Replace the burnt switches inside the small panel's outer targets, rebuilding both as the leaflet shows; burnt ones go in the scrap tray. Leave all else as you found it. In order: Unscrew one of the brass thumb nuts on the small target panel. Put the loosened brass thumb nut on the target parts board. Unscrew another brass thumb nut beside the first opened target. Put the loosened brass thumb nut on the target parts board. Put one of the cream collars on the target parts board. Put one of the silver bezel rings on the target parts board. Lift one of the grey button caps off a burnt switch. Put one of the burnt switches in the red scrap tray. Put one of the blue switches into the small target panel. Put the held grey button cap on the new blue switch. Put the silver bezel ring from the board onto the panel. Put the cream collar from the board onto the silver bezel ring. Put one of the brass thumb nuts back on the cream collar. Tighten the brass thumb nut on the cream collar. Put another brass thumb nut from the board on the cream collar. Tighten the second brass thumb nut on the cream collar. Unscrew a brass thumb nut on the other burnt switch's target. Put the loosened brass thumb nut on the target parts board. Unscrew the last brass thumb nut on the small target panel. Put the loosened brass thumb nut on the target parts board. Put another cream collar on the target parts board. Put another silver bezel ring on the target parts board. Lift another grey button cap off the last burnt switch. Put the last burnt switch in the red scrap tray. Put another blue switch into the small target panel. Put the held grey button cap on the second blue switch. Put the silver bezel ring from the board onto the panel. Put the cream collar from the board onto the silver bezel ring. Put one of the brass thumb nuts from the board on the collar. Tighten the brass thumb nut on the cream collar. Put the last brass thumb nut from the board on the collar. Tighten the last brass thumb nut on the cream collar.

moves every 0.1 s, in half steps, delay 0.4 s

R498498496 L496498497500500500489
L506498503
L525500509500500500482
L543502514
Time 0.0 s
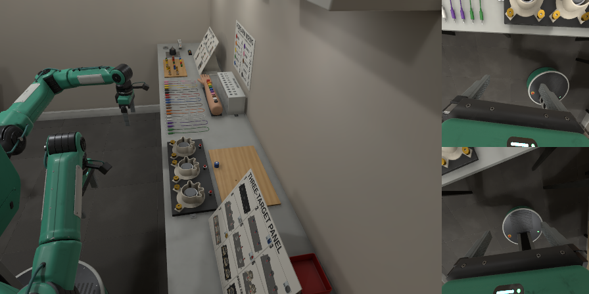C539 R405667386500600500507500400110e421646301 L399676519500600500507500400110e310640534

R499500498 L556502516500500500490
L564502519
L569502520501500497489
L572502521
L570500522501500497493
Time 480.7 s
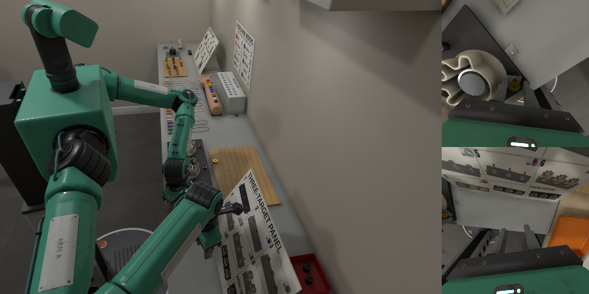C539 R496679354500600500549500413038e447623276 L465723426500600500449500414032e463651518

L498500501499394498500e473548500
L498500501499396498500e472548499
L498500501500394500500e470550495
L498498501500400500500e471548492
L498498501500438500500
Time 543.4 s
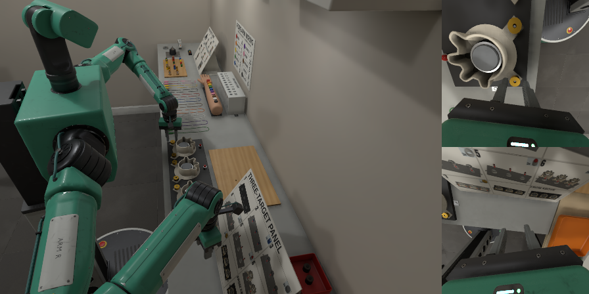C539 R496679355500600500549500413038e446624276 L443719534500600500400500497033e380620588

L498512501
hold
hold
hold
L499498498500500500467
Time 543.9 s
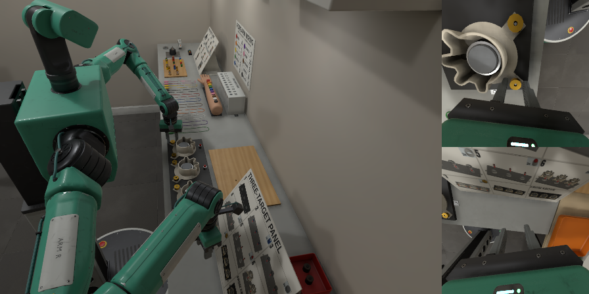C539 R496679355500600500549500413038e446624276 L443723535500600500400500497033e382622588

hold
hold
hold
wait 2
L500498500500512500500
L498498501500520500500
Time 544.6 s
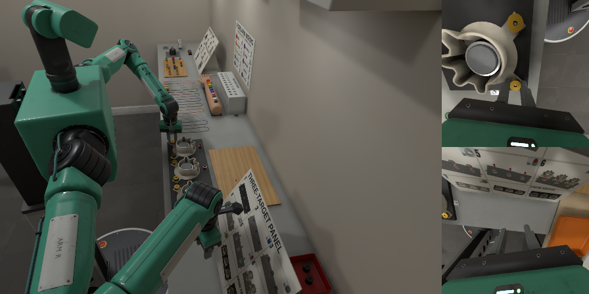C539 R496679355500600500549500413038e446624276 L443723534500600500400500497022e383622588

L498498501502518499500
hold
hold
L500498500500504500515
L500498500500504500511
hold
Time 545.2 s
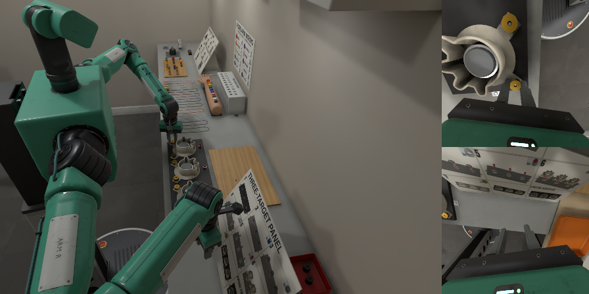C539 R496679355500600500549500413038e447624276 L443723534500600500400500506022e383622588

hold
hold
hold
hold
L497484499
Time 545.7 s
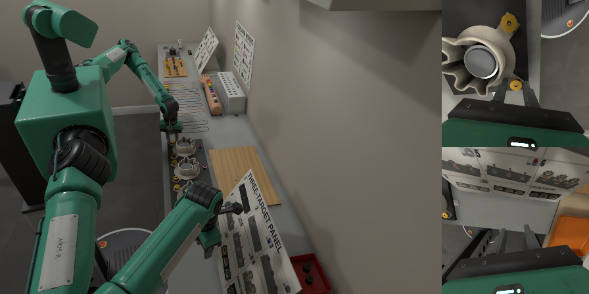C539 R496679355500600500549500413038e446624276 L443723534500600500400500508033e383622588

L498468501
L498454501
L497442499500500500506
L497426504
L497414508500500500515
L494410514
L491408518500500500513
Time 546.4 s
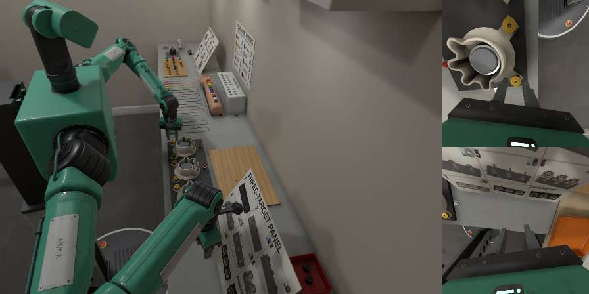C539 R496679355500600500549500413038e446624276 L443717534500600500400500508033e380620588

L490412523
L489422526498500501505
L491434525
L492444520
L493454517
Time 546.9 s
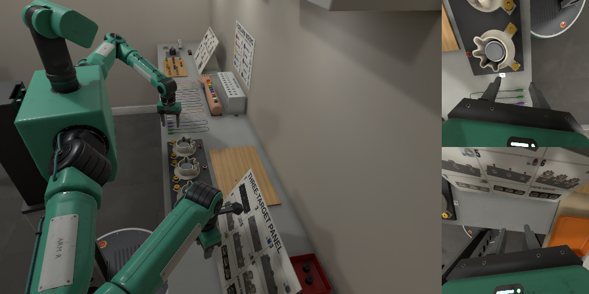C539 R496679355500600500549500413038e446624276 L442695537500600500400500508065e369615588

L495464512e492488497
L497480506
hold
L498500501
hold
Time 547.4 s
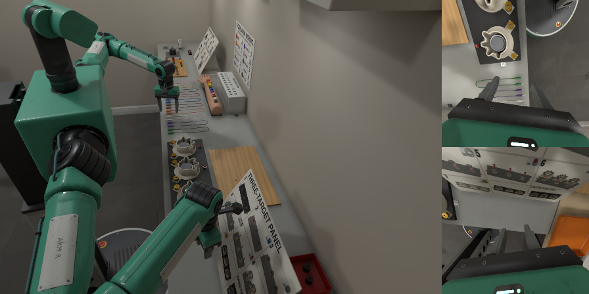C539 R496679355500600500549500413038e447624276 L440678543500600499400500508070e359613587

hold
hold
hold
hold
hold
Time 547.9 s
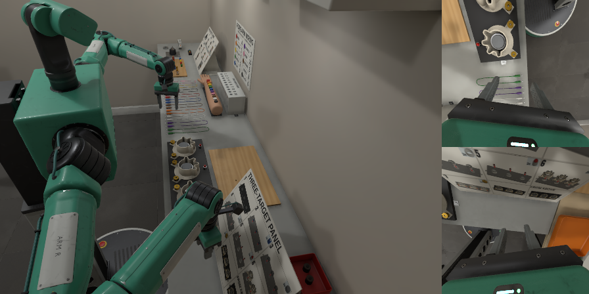C539 R496679355500600500549500413038e447623276 L440676544500600499400500508070e358612587

hold
hold
hold
hold
hold
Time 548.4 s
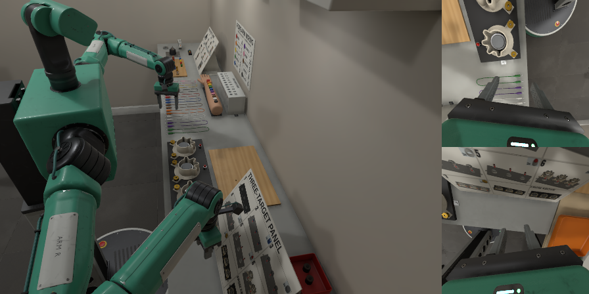C539 R496679355500600500549500413038e447623276 L440676544500600499400500508070e358612587

done
